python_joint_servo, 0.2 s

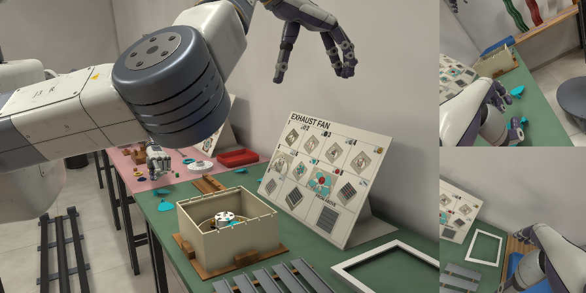R joints 100 29 -66 86 -114 99 -129, 623 -123 1260, 0 0 -100, 100 0 0, 96, tips 15 -12 123, 21 106 124, 4 106 125, -13 107 122, -28 104 102. L joints 36 87 -81 68 161 -81 -120, 304 517 852, -10 -37 -92, -30 90 -32, 13, tips 17 -27 107, 17 -67 108, 6 -44 74, -10 -40 66, -21 -39 60. Torso joints 730. Base. Camera 353 -762 1346, 14 95 -29, 98 -17 -8
right.servo_j([1.752, 0.502, -1.144, 1.508, -1.990, 1.720, -2.255])
right.gripper.move(0.096)
right.move_thumb(0.015, -0.012, 0.123)
right.move_index(0.021, 0.106, 0.124)
right.move_middle(0.004, 0.106, 0.125)
right.move_ring(-0.013, 0.107, 0.122)
right.move_little(-0.028, 0.104, 0.102)
left.servo_j([0.635, 1.520, -1.410, 1.192, 2.809, -1.410, -2.099])
left.gripper.move(0.013)
left.move_thumb(0.017, -0.027, 0.107)
left.move_index(0.017, -0.067, 0.108)
left.move_middle(0.006, -0.044, 0.074)
left.move_ring(-0.010, -0.040, 0.066)
left.move_little(-0.021, -0.039, 0.060)
torso.move(0.730)
base.move(0.000, 0.000, 0.000)

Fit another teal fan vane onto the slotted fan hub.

left.servo_j([0.617, 1.526, -1.419, 1.204, 2.844, -1.375, -2.107])
left.move_little(-0.021, -0.039, 0.059)
